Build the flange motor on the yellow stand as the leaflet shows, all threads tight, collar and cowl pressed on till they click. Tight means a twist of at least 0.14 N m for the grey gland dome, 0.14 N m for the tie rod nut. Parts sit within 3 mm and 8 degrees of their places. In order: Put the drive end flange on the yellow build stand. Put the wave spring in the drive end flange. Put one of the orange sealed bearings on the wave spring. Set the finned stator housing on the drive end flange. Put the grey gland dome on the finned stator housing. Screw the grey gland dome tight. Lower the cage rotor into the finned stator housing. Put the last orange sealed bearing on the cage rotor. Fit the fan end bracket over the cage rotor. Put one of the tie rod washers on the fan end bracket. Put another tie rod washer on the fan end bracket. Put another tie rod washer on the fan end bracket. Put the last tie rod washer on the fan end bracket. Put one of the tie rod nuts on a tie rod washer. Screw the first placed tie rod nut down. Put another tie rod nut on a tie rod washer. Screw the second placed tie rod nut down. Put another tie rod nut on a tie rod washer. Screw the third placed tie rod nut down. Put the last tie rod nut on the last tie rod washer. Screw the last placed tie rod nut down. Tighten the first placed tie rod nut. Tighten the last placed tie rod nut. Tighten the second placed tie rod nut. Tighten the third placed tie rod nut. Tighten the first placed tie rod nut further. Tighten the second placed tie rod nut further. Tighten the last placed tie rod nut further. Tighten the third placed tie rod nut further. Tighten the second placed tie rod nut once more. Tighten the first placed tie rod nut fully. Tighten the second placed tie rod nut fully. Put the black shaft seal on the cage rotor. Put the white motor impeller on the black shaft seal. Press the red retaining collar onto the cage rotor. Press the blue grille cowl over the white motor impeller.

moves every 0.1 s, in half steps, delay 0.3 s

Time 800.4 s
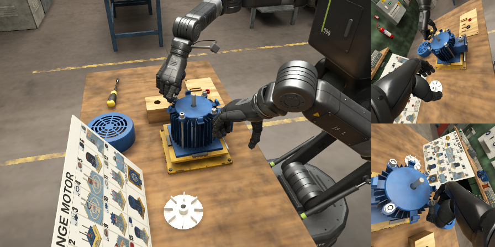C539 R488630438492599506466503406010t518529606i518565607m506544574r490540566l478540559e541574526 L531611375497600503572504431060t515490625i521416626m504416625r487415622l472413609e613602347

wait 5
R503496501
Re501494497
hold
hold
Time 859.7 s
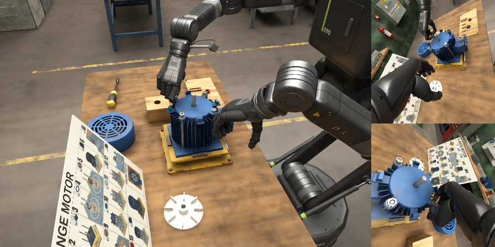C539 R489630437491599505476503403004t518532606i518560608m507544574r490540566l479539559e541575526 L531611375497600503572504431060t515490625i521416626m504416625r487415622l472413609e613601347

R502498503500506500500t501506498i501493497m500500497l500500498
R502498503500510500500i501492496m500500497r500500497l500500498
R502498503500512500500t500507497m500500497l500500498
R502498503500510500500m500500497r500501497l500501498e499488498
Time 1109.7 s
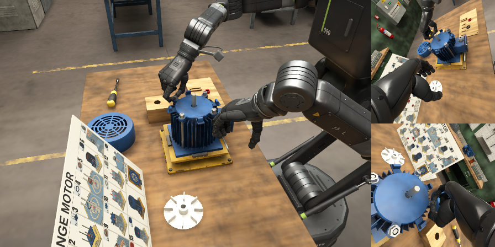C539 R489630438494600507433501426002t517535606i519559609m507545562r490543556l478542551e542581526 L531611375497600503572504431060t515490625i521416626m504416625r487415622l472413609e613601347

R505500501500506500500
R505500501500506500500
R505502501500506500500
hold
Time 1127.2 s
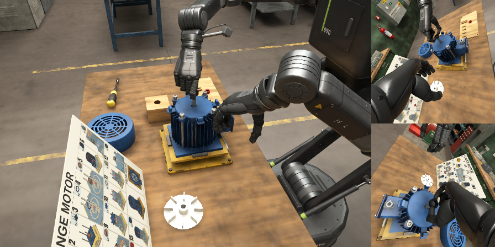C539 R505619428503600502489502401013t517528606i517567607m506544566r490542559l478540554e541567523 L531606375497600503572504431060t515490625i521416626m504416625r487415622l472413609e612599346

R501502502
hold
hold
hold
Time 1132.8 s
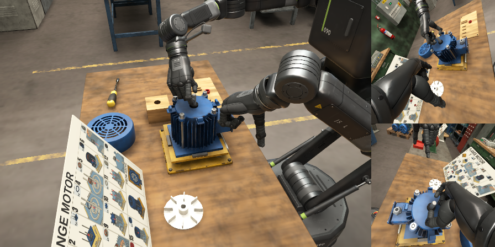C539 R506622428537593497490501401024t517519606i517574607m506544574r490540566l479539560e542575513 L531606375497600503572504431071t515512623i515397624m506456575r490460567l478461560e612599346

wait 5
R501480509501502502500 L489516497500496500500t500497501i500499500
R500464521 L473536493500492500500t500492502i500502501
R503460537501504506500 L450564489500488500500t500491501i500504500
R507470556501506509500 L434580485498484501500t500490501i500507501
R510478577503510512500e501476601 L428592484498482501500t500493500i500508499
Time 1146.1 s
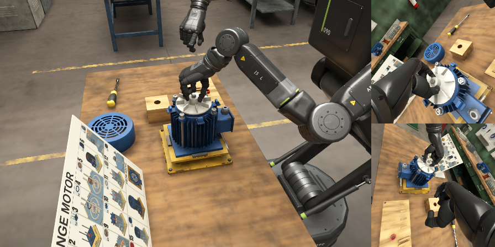C539 R509609487503600502464503407024t517519606i517574607m506544574r490540566l479539560e559561575 L505618429497600501598504481013t514474624i515437625m507455563r490457556l478458551e582608379

hold
Lt502485496
hold
hold
hold
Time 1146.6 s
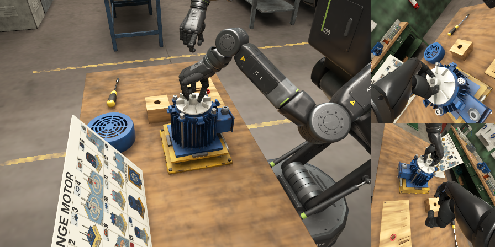C539 R509609487503600502464503407024t517519606i517574607m506544574r490540566l479539560e559561575 L505618429496600501598504481011t514473624i516439625m507455563r490457556l478458551e582608379

Lt502488497i502510497
L502498496t501495499i501504499
L501498495t499500500i499500500
Lt498503500i499495500m500500501r500500501l500500501
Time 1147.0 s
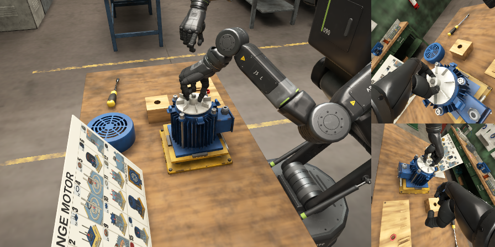C539 R509609487503600502464503407024t517519606i517574607m506544574r490540566l479539560e559561575 L505618429496600501598504481012t514473624i516438625m507455563r490457556l478458551e582608379

Lt498504500i499493500m500501502r500501502l501501502
Lt499505500i500492500m500501504r500502504l501502503
L503498498t500503500i500493501m500501507r500502506l501502505
Lr500502506l501502505
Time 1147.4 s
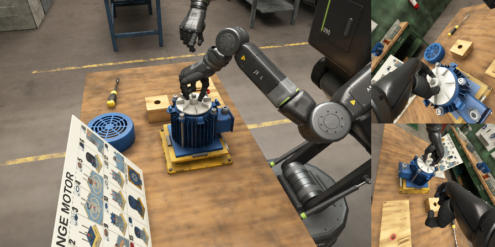C539 R509609487503600502464503407024t517519606i517574607m506544574r490540566l479539560e559561575 L505618429496600501598504481015t515476624i515436625m507455564r490457556l478458551e582608379

Lt501500500m499500506r500501505l500501505
Lr500501503l500501502
L502494499m500500502r500500502l500500502
L503482501m500500501
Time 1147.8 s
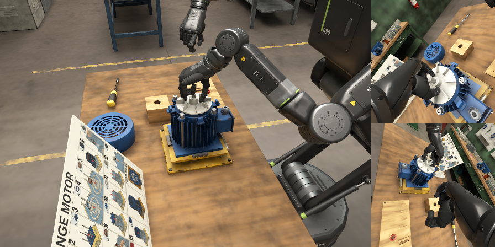C539 R509609487503600502464503407024t517519606i517574607m506544574r490540566l479539560e559561575 L505618428496600501598504481022t514479624i515428626m507457571r490460564l479461557e583608379

L503468501m500500501
L503460501
L503464498
L503476498
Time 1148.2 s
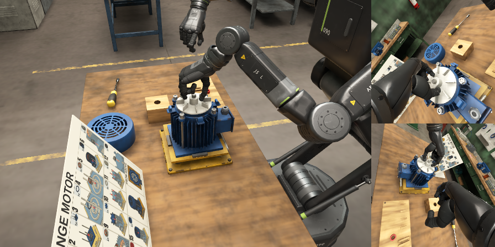C539 R509609487503600502464503407024t517519606i517574607m506544574r490540566l479539560e559561575 L505616429496600501598504481022t515479624i515428626m506457573r490460566l479461559e582607379

L503490498
hold
hold
Rt500500501
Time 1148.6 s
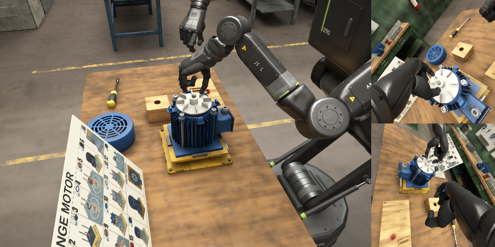C539 R509609487503600502464503407024t517519606i517574607m506544574r490540566l479539560e559561575 L505611429496600501598504481022t515479624i515428626m506457574r490460566l479461559e580604379

Rt501498504i499503505
Rt502493512i498512514
Rt500482516i498523516
Rt499473513i500525510
Rt499477506i501515504
Rt499487500i501508499
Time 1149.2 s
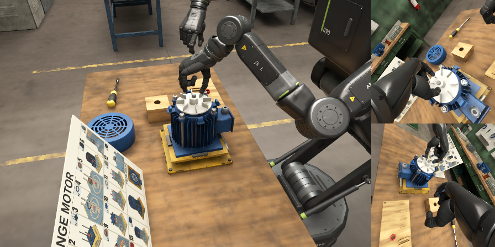C539 R509609487503600502464503407033t518515614i515583618m506544574r490540566l479539560e559561575 L505610429496600501598504481022t515479624i515428626m506457574r490460566l479461559e580604379

Rt498495499
hold
hold
R509520511500508500500t500503501i500501500 L511496480500506500500
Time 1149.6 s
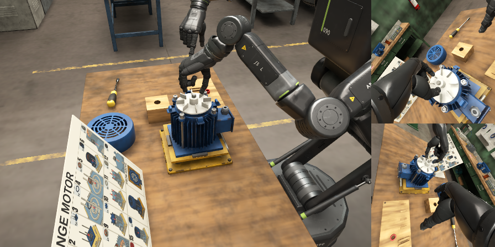C539 R509609487503600502464503407069t517489624i515603625m506544574r490540566l479539560e559561575 L505610429496600501598504481022t515479624i515428626m506457574r490460566l479461559e580604379

R517544525500516500500t500507502i500495501l500500499 L522494458500512500500
R523570540500524500500t500521504i500481503m500500498r500501498l500500498 L534494427500520500500
R525584548500530500500t500504500i500496500m500500501r500501500l500500499 L546494407500528500500
R528596549500534500500t500504499i500497499m500500501l500500501 L553488388500534500500
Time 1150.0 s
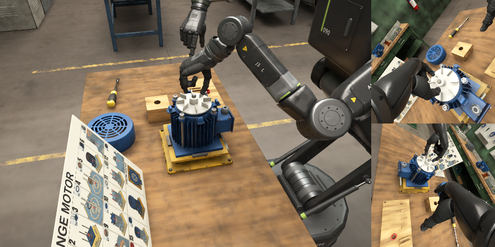C539 R509612488504600502460503408068t515489623i515602625m506544574r490540566l479539560e560562576 L506610426497600501598504478022t515479624i515428626m506457574r490460566l479461559e581604378

R528596544500536500500t500503498i500502498r500500501l500500501 L558482381502536499500
R529596543501536502500t500509499i500493499e532530528 L561482377502536499500
R530594545501534502500t500511500i500489500e529528522 L562486379500536500500
R533594546500534500500t500512500i500488500 L560488387500534500500
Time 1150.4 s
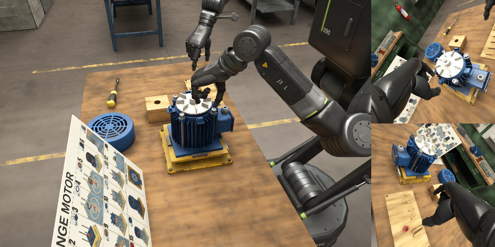C539 R514630498504600501442503419053t515499625i515592626m506543574r490541566l479539559e567568584 L515609407496600501591504459022t515479624i515428626m506457574r490460566l479461559e591605364

R534592543500532500500t500512500i500488500 L553490403500530500500
R527574535500526500500t500510500i500494500 L539494427501522497500
R516548528501518502500t500502500i500495500 L523498452499516498500
R506524515501510502500t500501500i500497500 L512500477
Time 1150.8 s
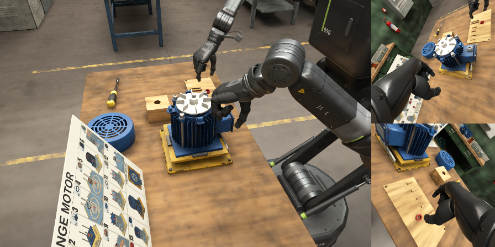C539 R520650507504600500424503436034t515513624i515580626m506544574r490540566l479539560e573574589 L528606383496600502578504438022t515479624i515428626m506457574r490460566l479461559e606602351

R503508505500504500500t500502499i500495499
Rt501513498i501487498m500500497r500500498l500500498
Rt500501500i499500500m499500500r500499500l501500500
R501498502t500503500i500497500m499500500r499500500
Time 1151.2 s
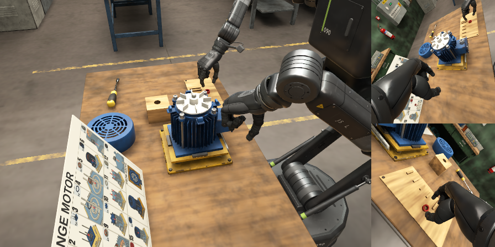C539 R523659512504600500417503445024t515519624i515573625m506544574r490540566l479539560e576579590 L532606374497600502572504431022t515479624i515428626m506457574r490460566l479461559e612600346

Rt499495501i499506501m500500502r500500501l500500501
L502498499
hold
Rt500499500
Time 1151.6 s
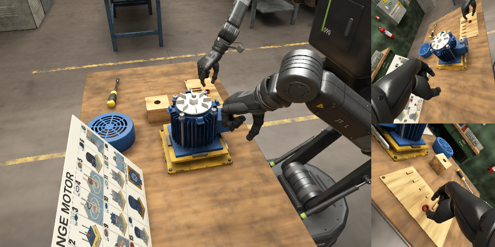C539 R523659512504600500417503445017t515524624i516569625m506543574r490540566l479539559e576579591 L532606374497600502572503431022t515479624i515428626m506457574r490460566l479461559e612600347

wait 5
L501500502
hold
hold
L501498502
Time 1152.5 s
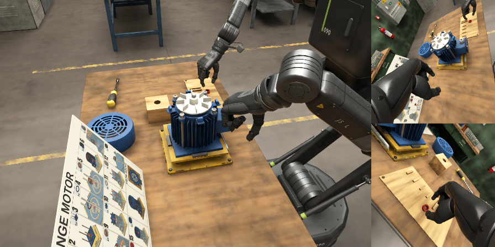C539 R523659512504600500417503445021t515521624i515572625m506543575r490540566l479539560e576579591 L532606374497600502572503431022t515479624i515428626m506457574r490460566l479461559e612600346

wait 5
R500512504
R500526507
R502538508
R503538505
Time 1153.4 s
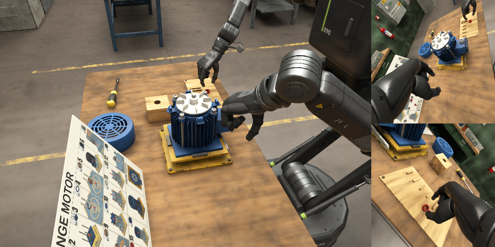C539 R523659512504600500417503445021t515521624i515572625m506543575r490540566l479539560e576579591 L532606375497600502572503431022t515479624i515428626m506457574r490460566l479461559e612600347

R503532505
R503522501
R503510501
hold
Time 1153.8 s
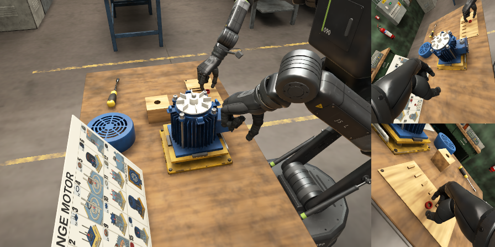C539 R523667513504600500417503445021t515521624i515572625m506543575r490540566l479539560e576582590 L532606375497600502572503431022t515479624i515428626m506457574r490460566l479461559e612600347

hold
Rt500503500i500497500
Rt500508500i500491500
Rt500502500i500498500
Rt500506499i500494499m500500498r500500499l500500499
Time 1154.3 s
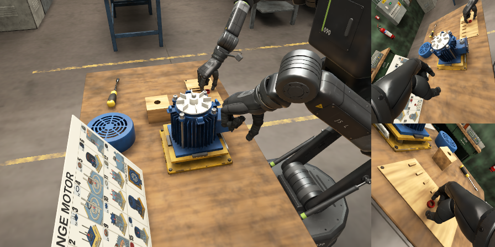C539 R523669513504600500417503445021t515522624i515571625m506543575r490540566l479539560e576584589 L532606375497600502572503431022t515479624i515428626m506457574r490460566l479461559e612600347

Rt500502500i500496500m500500499r499500500l501500500
Rt500503500
Rt500499500i500500499m500500501r500500501
Rt500504499i500496498m500500499r500500499l500500499
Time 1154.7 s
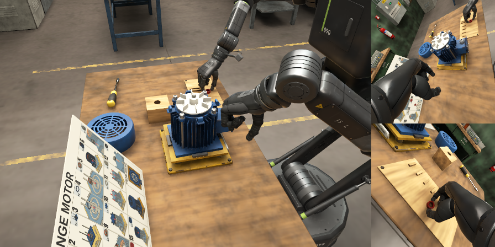C539 R523669513504600500417503445012t515528624i515565625m506544573r490540565l479539559e576584589 L532606375497600502572503431022t515479624i515428626m506457574r490460566l479461559e612600347

Rt500508498i501492498m500500497r500500497l500500497
Rt501511498i502491498r500500497
Rm500500497r500500497l501500497
Rt501511497i501490497m500500497r500500497l501501498
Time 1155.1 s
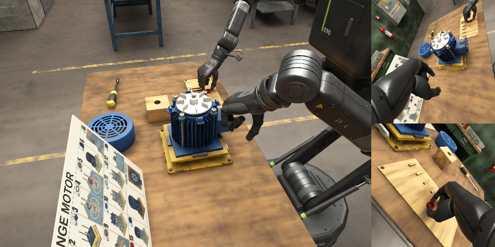C539 R523669513504600500417503445011t515528624i515563625m506544573r490540565l479539558e576584589 L532606375497600502572503431022t515479624i515428626m506457574r490460566l479461559e612600347

Rm500500497l501501498
Rm500500497r500500497l500500498
hold
Rm500500497r500501497l500500498
